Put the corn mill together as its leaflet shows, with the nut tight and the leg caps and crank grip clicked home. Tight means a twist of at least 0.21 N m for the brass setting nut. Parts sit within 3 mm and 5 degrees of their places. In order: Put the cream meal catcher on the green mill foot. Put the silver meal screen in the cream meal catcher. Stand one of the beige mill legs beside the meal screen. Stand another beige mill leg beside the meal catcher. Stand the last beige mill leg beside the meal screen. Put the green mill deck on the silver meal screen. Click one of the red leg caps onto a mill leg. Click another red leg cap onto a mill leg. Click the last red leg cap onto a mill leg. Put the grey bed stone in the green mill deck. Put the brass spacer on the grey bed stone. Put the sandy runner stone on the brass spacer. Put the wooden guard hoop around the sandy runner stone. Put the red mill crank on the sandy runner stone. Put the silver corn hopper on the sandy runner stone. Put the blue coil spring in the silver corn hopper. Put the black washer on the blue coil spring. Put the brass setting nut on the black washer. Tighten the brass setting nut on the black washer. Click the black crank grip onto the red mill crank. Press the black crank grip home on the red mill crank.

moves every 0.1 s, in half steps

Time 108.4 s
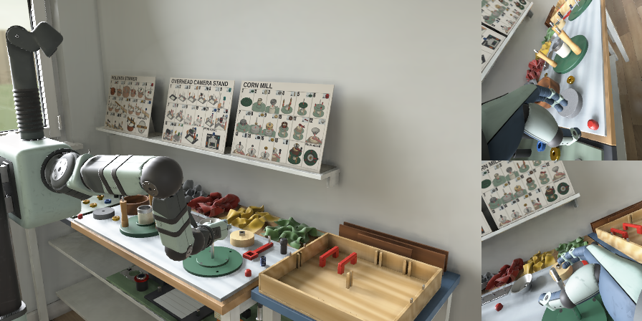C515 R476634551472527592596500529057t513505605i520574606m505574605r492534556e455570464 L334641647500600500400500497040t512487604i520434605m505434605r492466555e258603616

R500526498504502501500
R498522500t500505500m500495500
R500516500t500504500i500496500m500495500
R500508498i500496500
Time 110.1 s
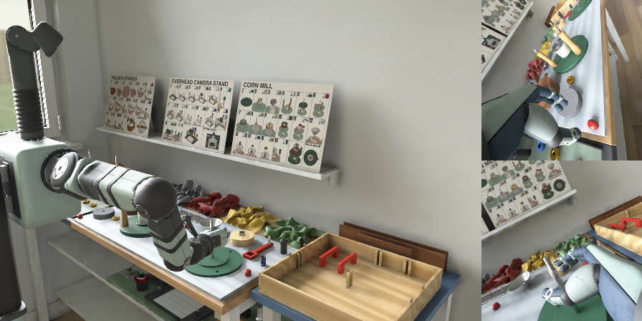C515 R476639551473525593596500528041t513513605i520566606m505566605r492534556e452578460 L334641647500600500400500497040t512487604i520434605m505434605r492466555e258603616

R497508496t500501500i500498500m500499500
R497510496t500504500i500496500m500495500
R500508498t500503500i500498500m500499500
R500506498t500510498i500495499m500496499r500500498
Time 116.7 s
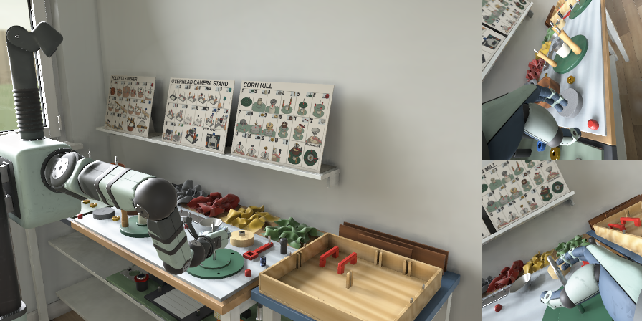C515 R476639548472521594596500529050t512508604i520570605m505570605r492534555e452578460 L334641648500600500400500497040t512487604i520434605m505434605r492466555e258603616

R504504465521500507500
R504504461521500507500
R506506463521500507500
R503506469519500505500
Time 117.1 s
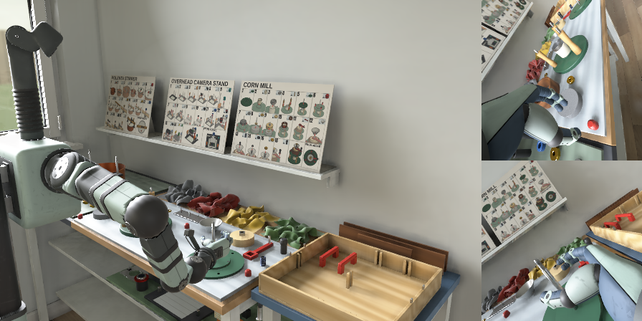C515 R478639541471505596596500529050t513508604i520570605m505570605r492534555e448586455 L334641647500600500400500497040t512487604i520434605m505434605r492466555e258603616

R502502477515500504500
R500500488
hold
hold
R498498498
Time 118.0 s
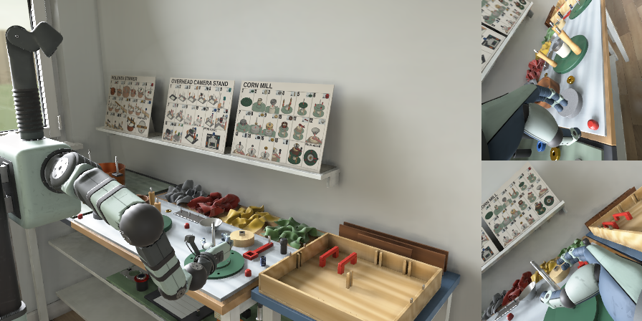C515 R478640539471501596596500529051t515508605i520572605m506571605r492534556e445590453 L334641647500600500400500497040t512487604i520434605m505434605r492466555e258603616

Rt546546481i502537486m499537496r497521540
Rt533560466i502540479m498551483r494564540
Rt504559461i501526484m498537484r494583517
Rt488540473i500511492r496571488
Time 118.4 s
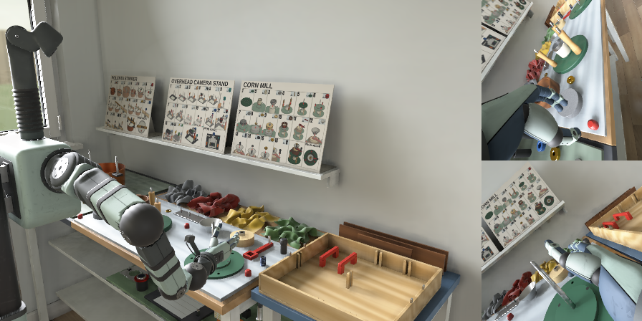C515 R478640539471501596596500529038t562566576i522614588m504620595r486586602e445590453 L334641647500600500400500497040t512487604i520434605m505434605r492466555e258603616

Rt486522485i500506494m500508492r500528487
Rt492507496i500497502m500502497r500507493
Rt499500500i499478509m500486507r501492505
Rt501497503i498459508m500462512r502475509
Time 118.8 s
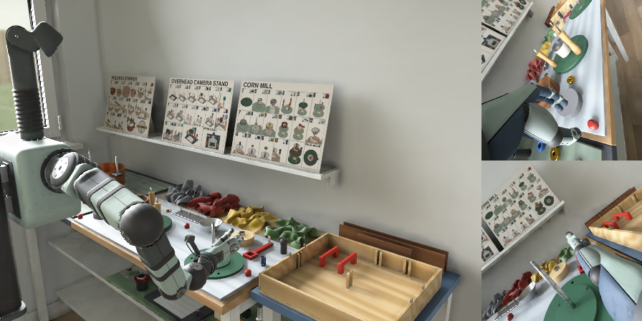C515 R478640539471501596596500529017t549587562i522611589m504622591r486615588e445590453 L334641647500600500400500497040t512487604i520434605m505434605r492466555e258603616

Rt505494504i498459501m500452504r503458505
Rt504496503i498472494m500462496r502459497
Rt504497502i499487495r501476494
Rt502498501m500493496r500491496
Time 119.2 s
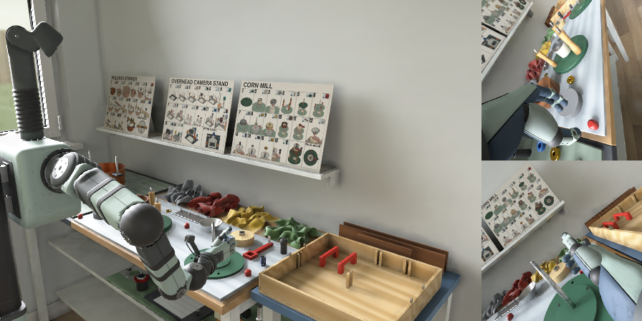C515 R478640539471501596596500529000t553582566i519569589m504573595r489569591e445590453 L334641647500600500400500497040t512487604i520434605m505434605r492466555e258603616

Rr500497498
Rt500499501i500496498m500494498r500493496
Ri500489494m500487494r501487492
Rm500488494
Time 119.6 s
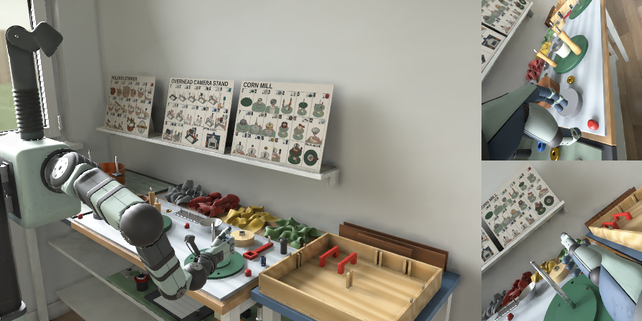C515 R478640539471501596596500529000t554580567i519563586m504566591r489561586e445590453 L334641647500600500400500497040t512487604i520434605m505434605r492466555e258603616

Ri500490493m500489493r501490493
Ri500492492m500491492r500491492
Ri500493492m500492491r500492491
Ri500494492m500493491r500493491
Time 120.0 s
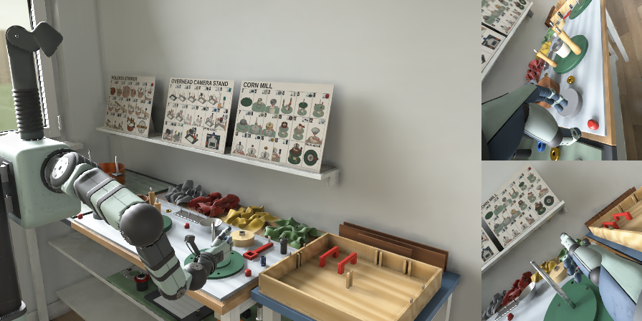C515 R478640539471501596596500529000t554580567i519552576m504553581r489549576e445590453 L334641647500600500400500497040t512487604i520434605m505434605r492466555e258603616

Ri500495492m500494491r500495491
Ri500495491m500494490r501495491
Ri499495491m500494490r500495490
Ri500495491m500495490r500495490
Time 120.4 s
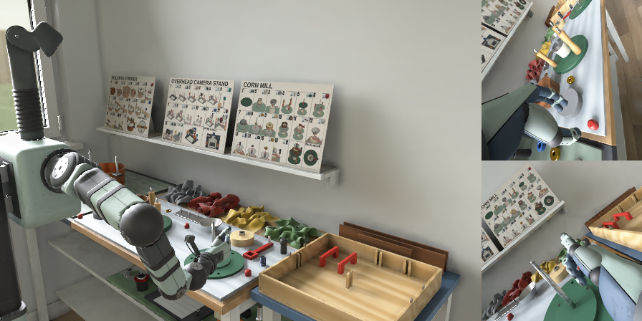C515 R478640539471501596596500529000t554580567i519545566m504545569r490542565e445590453 L334641647500600500400500497040t512487604i520434605m505434605r492466555e258603616

Ri500495491m501495490r500496490
Ri500500501m501500500r500500501
Rt499501500i500500501m500501500r500500501
Rt498501499i501500500m499500500r500501500
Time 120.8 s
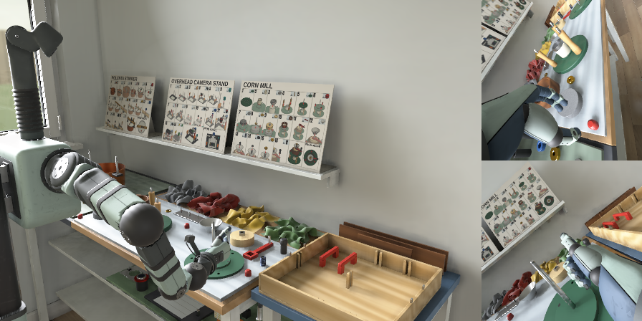C515 R478640539471501596596500529000t554580567i519542562m505542564r490539560e445590453 L334641647500600500400500497040t512487604i520434605m505434605r492466555e258603616

Rt497502499i500500499m500500499r500500499
Ri500500499m500500499r500500499
Rt496502499i500500499m500500499r500500499
Ri500500498m500500498
hold
Rt498501500i500500498m500500498r500500498
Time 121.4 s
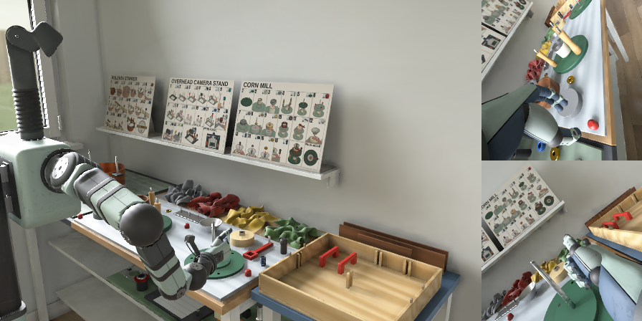C515 R478640539471501596596500529000t549583566i519542559m504542561r490540557e445590453 L334641647500600500400500497040t512487604i520434605m505434605r492466555e258603616

Ri500500497m500500497r500500498
Rt498500500i500500497m500500497r500500497
Ri500500496m500500496r500500497
Rt499500500i500500496m500500496r500500497
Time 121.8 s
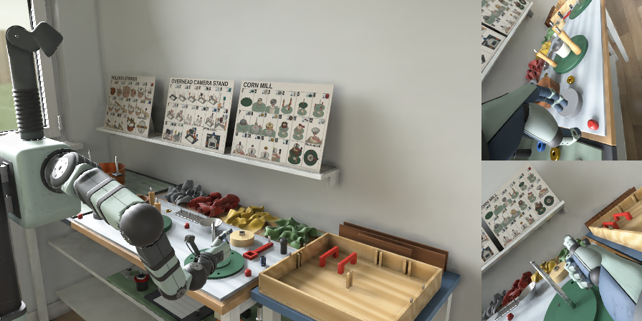C515 R478640539471501596596500529000t546584566i519542555m504542557r490540554e445590453 L334641647500600500400500497040t512487604i520434605m505434605r492466555e258603616

Rt499500500m500500496r500500497
Ri500501497m500501496r500500497
Ri500501497m500501496r500501497
Ri500501497m500501496r500501497
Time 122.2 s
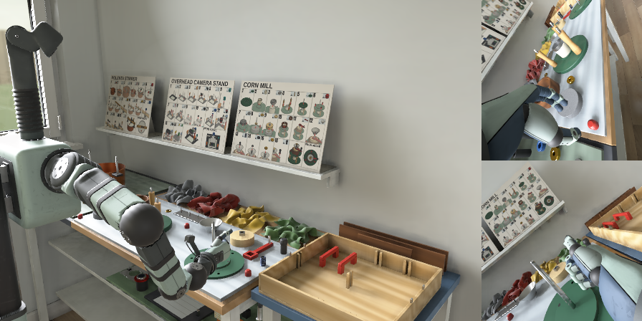C515 R478640539471501596596500529000t546584566i519542552m504542553r490540551e445590453 L334641647500600500400500497040t512487604i520434605m505434605r492466555e258603616

Ri501501497m500501496r500501497
Ri501501497m500501496
Ri500501497m500501496r500501497
Ri500501497
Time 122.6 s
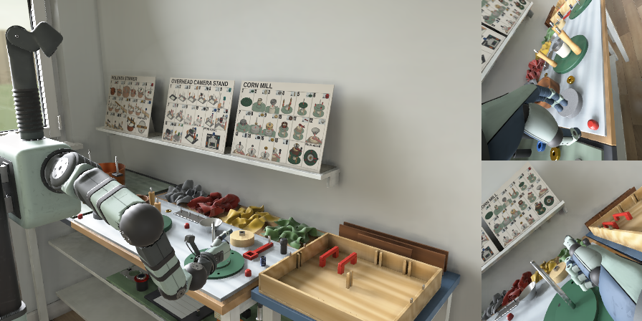C515 R478640539471501596596500529000t546584566i519541550m504540550r490539549e445590453 L334641647500600500400500497040t512487604i520434605m505434605r492466555e258603616

R498496500t502500500i499499506m500499507r500499507
R498494502t506498501i499508527m500509530r500508528
R497492505t507497501i500520536m500523540r499521537
R495490507t506497501i501527531m500531534r499527531
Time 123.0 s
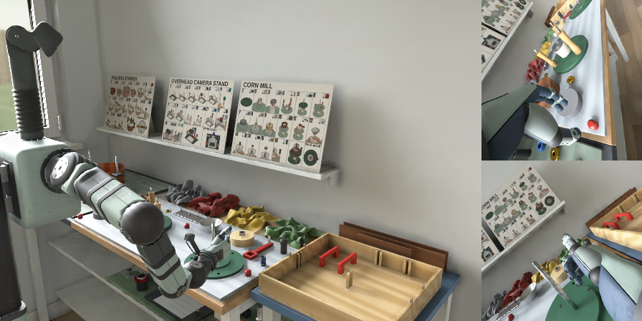C515 R478639540471501596596500529000t551582567i518550580m504551583r490549580e446590454 L334641647500600500400500497040t512487604i520434605m505434605r492466555e258603616

R495490507m500525517
R497490507502500500500i501512504m500514505r499512505
R499488506
R499488506t501500500i500502500
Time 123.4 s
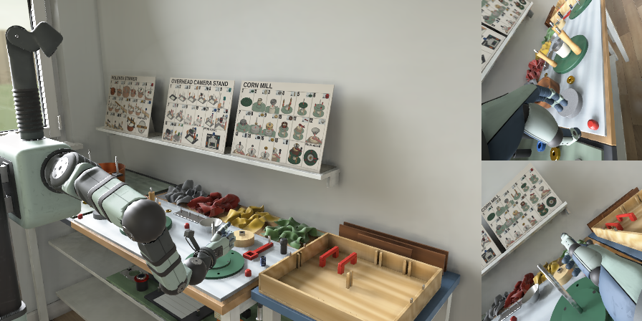C515 R477636541471500596596500529000t553580567i520567588m504570593r489566589e446588454 L334641647500600500400500497040t512487604i520434605m505434605r492466555e258603616

R497488507
R497490507
R497490507
R497490505
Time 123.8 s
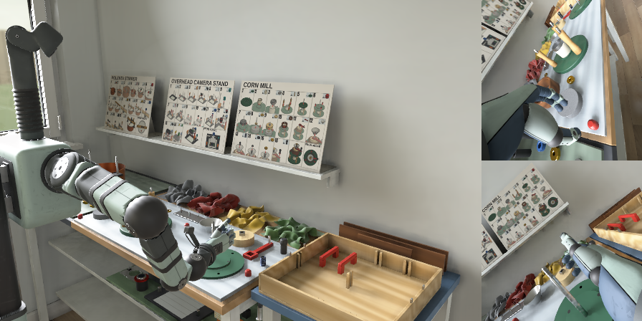C515 R477634543471500596596500529000t554580567i520567588m504571593r489566589e447587455 L334641647500600500400500497040t512487604i520434605m505434605r492466555e258603616

R497490505
R499494504
R498496502
hold
hold
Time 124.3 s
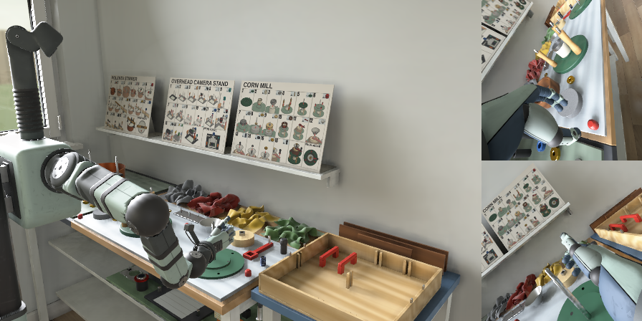C515 R477633544471500596596500529000t554581567i520567588m504571593r489566589e448586456 L334641647500600500400500497040t512487604i520434605m505434605r492466555e258603616

hold
R496498503
R495498509
R494498515
R493500517
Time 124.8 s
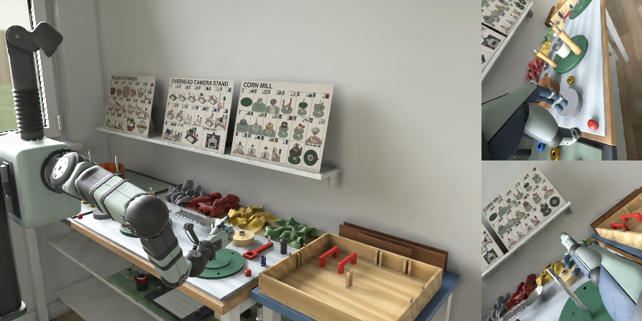C515 R476634546471500596596500529000t554581567i520567588m504571593r489566589e448587455 L334641647500600500400500497040t512487604i520434605m505434605r492466555e258603616

R491498522
R489498522
R489498522
R489498522
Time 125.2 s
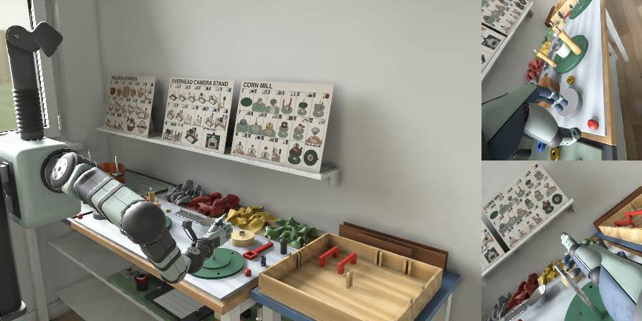C515 R475633551471500596596500529000t554581567i520567588m504571593r489566589e446590454 L334641647500600500400500497040t512487604i520434605m505434605r492466555e258603616

R491498522
R491498522
R487498518
R485498517
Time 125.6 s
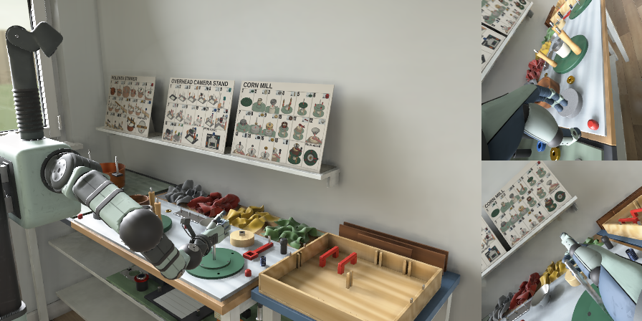C515 R473633555471500596596500529000t554581567i520567588m504571593r489566589e444594454 L334641647500600500400500497040t512487604i520434605m505434605r492466555e258603616

R486500510
R489500506
R492500503
hold
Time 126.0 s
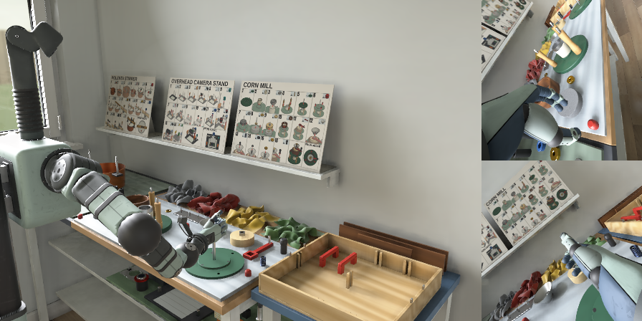C515 R471633557471500596596500529000t554581567i520567588m504571593r489566589e444596453 L334641647500600500400500497040t512487604i520434605m505434605r492466555e258603616

hold
hold
Ri499492496m500491496r501492496
Ri499489494m500488494r501488493
Ri499490494m500488493r501489493
